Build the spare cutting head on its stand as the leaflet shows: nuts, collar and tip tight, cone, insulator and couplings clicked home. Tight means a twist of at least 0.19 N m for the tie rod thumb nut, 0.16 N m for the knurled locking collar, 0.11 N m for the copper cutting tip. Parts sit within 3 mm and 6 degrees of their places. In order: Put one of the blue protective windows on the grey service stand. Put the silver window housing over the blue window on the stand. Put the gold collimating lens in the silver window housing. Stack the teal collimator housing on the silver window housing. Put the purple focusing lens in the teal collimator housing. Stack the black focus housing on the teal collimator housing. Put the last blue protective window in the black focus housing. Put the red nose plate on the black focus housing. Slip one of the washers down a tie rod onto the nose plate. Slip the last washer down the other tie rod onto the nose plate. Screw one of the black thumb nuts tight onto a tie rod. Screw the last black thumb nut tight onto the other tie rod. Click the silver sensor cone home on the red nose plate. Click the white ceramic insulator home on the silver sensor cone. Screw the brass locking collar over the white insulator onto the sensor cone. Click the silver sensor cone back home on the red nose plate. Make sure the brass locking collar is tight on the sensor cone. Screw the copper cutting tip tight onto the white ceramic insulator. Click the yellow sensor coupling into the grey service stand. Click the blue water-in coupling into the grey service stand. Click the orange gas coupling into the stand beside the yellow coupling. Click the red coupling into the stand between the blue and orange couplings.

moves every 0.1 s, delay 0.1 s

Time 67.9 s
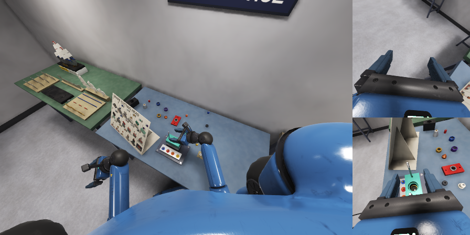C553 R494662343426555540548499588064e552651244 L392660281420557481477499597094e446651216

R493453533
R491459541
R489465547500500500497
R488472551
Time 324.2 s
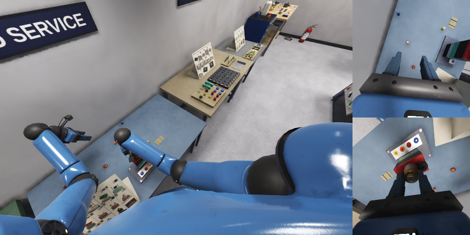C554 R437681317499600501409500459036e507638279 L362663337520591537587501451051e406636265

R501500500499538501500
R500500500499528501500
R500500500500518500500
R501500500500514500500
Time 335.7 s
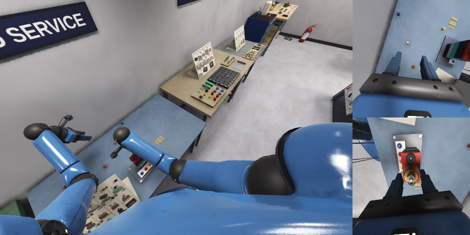C554 R437680317501600500406501535046e506637280 L362663337520591537587501451051e406636265

R500500500500449501500
R500500500500449501500
R501500500500449500500
R500499499500449500500
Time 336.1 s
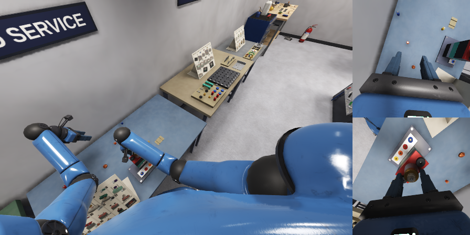C554 R437681317500600500414500449046e506637280 L362663337520591537587501451051e406636265

R500499499500453500497
R500500500500471500500
R500500500500490500500
hold
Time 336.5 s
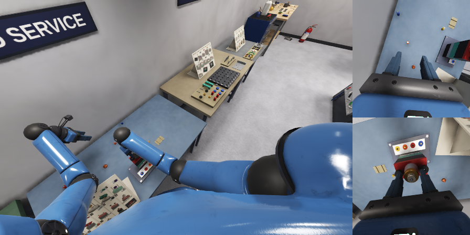C554 R437681317500600500437500422046e506637280 L362663337520591537587501451051e406636265

hold
R500500500500500500497
hold
R501500500500500500497
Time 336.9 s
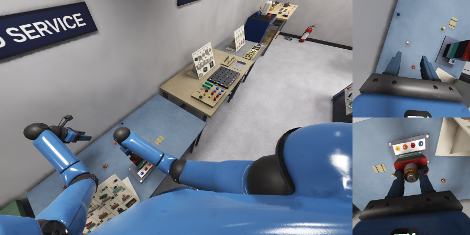C554 R437681317500600500437500422037e506637280 L362663337520591537587501451051e406636265

hold
R501499500500501500497
hold
hold
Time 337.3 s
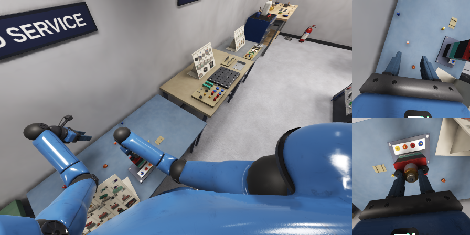C554 R437681317500600500437500423037e506637280 L362663337520591537587501451051e406636265

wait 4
R501499500500519499495
R501499500500538499500
R501499500500544500500
R501500500501542500500
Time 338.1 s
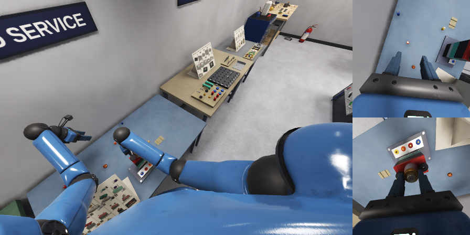C554 R437681317500600499413500450037e506637280 L362663337520591537587501451051e406636265

R501500500500494500500
hold
hold
hold
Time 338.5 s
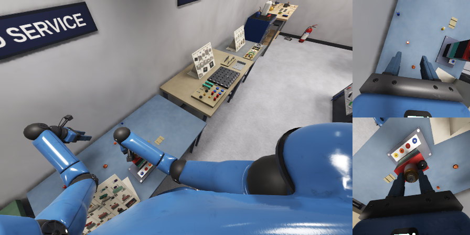C554 R437680317500600499412500453037e506637280 L362663337520591537587501451051e406636265

hold
R501500500500517500500
R501500500500534499500
R500500500500540499500
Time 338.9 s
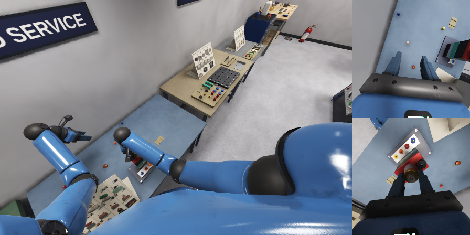C554 R437681317500600499403500476037e506637280 L362663337520591537587501451051e406636265

R500500501500538500500
R501499500500523500500
R501499500501508500509
hold
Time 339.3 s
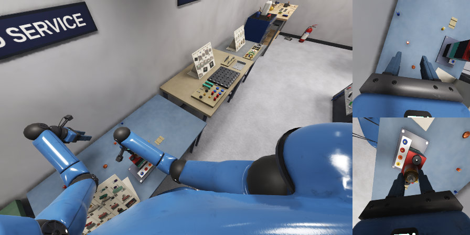C554 R437681317500600499401500512037e506637280 L362663337520591537587501451051e406636265

hold
hold
hold
R500500500
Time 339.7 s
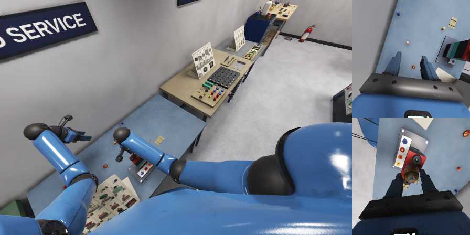C554 R437680317500600500401500512046e506637280 L362663337520591537587501451051e406636265

hold
hold
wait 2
R503487505 L501497496499498500500
R508476514500501500500 L501498492498496501500
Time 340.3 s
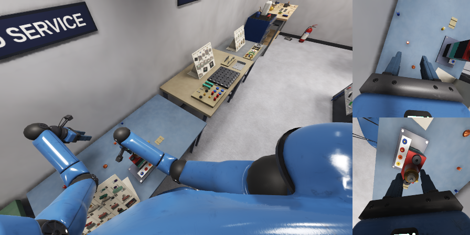C554 R437680317500600500401500512046e506637280 L362663337520591537588500452051e407636265

R518479530500502500500 L501512487497493502500
R528489544499503500500 L501529483496490502500
R534495549499504500500 L501544481493485502500
R538499548500505499500 L500553479490480503500
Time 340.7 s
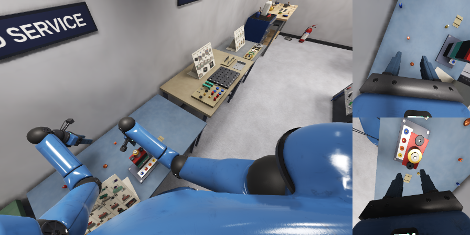C553 R446672332500600499401500516046e509636289 L362671331513593534593500464051e413641260

R541501545501505499500 L500556477489477503500
R543502542501505500500 L501556476488476502500
R545504539500506500500 L502557477487476500500
R548506535500506499500 L501556478488476500500
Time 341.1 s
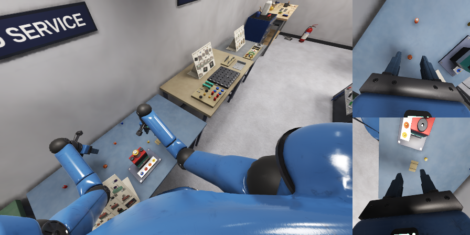C554 R465673352500600499403500524046e517636296 L362696320501598519600500498051e420645255

R552507530501506499500 L501554480489479499500
R554507525501506500500 L502549484491482498500
R556509519500507500500 L502540488494487499500
R558510512500507500500 L502532491496491500500
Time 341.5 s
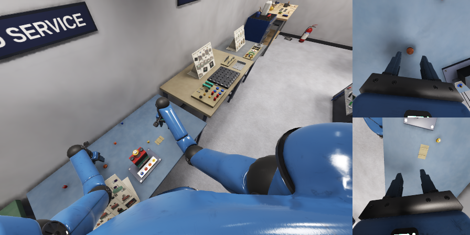C554 R488676364500600499406500533046e528639297 L362720312500600504596499529051e419645256

R560510504500506499500 L501521494497494500500
R560510497501506499500 L501512497
R558511489501507499500 L501506499500499500500
R557512483500507499500 L500502500
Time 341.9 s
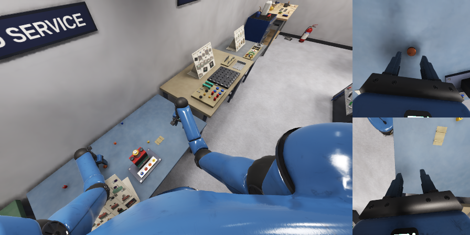C554 R515681365500600500409500542046e540645290 L363728310500600500594500535051e417644258

R554512477500506500500
R552512472500506500500
R550512467500506499500
R547512464500505499500
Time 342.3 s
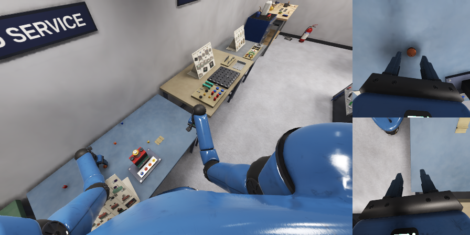C554 R539686354499600500414499551046e548650275 L363729310500600500593500536051e417644258

R544512461499505499500
R542513459499505499500
R539514457500504499500
R535514457500503499500
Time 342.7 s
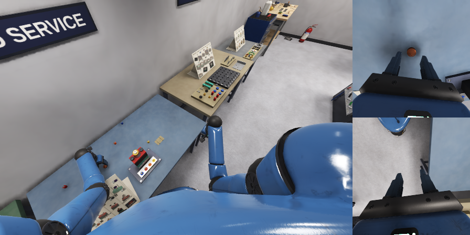C554 R558692336500600500418500557046e550652257 L363729310500600500593500536051e417644258

R526514465500503500500
R517514476
R508509489 L500500500
R502503497
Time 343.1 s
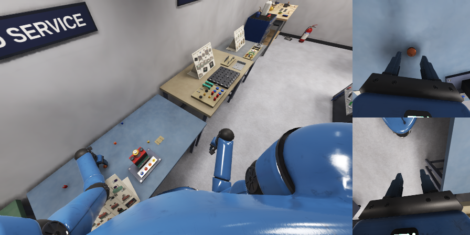C553 R568698323499600500420499560046e547652247 L363729311500600500593500536051e417644258

hold
hold
L500509500
L500519501
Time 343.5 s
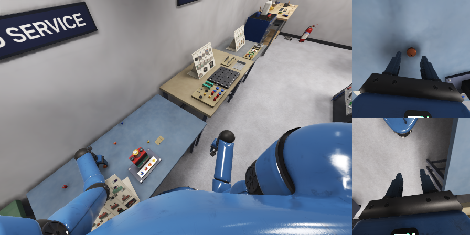C554 R568698323500600500420500560046e547652247 L363729310500600500593500536051e417643258

L500520501
L500517501500500500460
L500512501500500500460
L500506500500500500460
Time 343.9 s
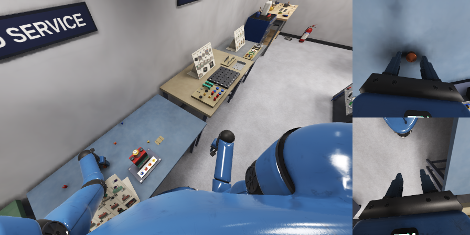C554 R568698323500600500420500560046e547652247 L363738311500600500593500536051e413641262

hold
hold
L500500500500500500463
L500500500
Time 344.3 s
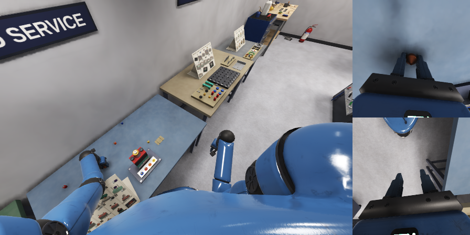C554 R568698323500600500420500560046e547652247 L363738311500600500593500536027e412640263

hold
hold
L500496500
L501490500
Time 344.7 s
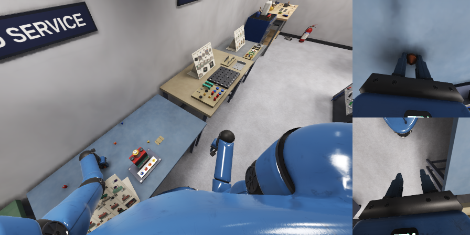C554 R568698323500600500420500560046e547652247 L363738311500600500593500536027e413641262

L501482502
L503475505501502500500
L511466515502505501500
L520460527503508501500
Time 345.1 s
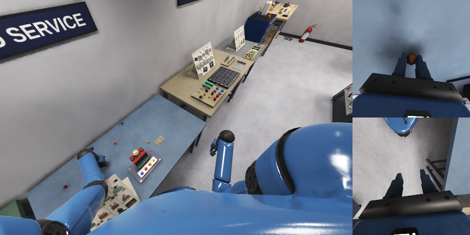C554 R568698323500600500420500560046e547652247 L364729313500600501594500534027e419644258

L528460535504511501500
L535464538505513501500
L540467538505514500500
L544469536506514500500
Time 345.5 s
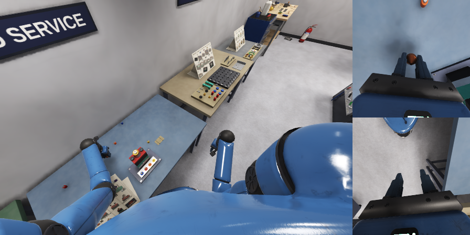C554 R568698323500600500420500560046e547652247 L377712328498600508599501517027e426646259

L548470532507515500500
L551471527507516500500
L554472522507517499500
L557473517507517498500
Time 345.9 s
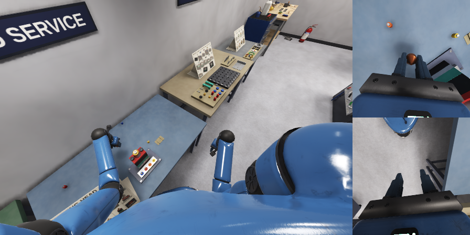C554 R568698323500600500420500560046e547652247 L399699341501598518600501493027e433647258

L559475510507517498500
L560477503507517498500
L561478495507517497500
L561480488506516497500
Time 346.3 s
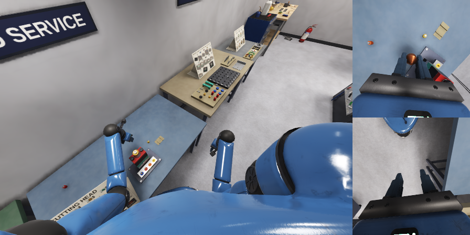C554 R568698323500600500420500560046e547651247 L425688344509596527595501468027e440650251

L560482482505515497500
L557484476505514497500
L552487472504513496500
L547491470503511496500
